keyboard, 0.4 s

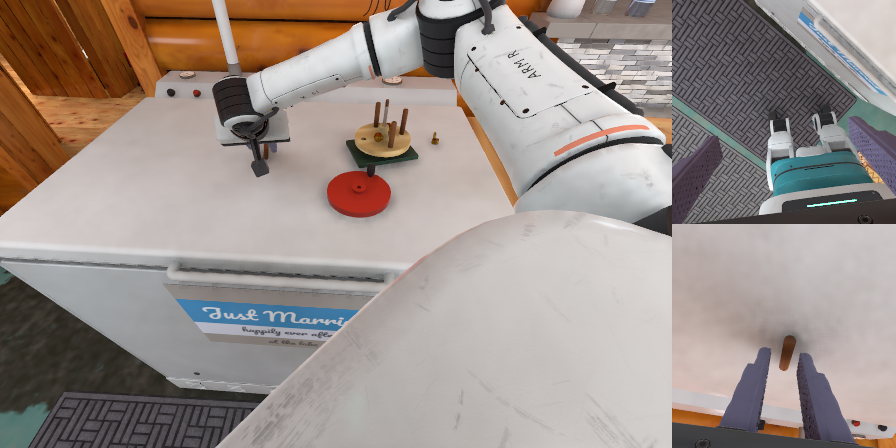R -167 369 594, -9 71 70, -99 0 -13, 28. L -256 -13 84, 0 100 0, 71 0 71, 128. Base. Head -45 47. Camera 398, 0 73 68, 100 0 0

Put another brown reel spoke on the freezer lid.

R> d78 r45 w18 k4 e15
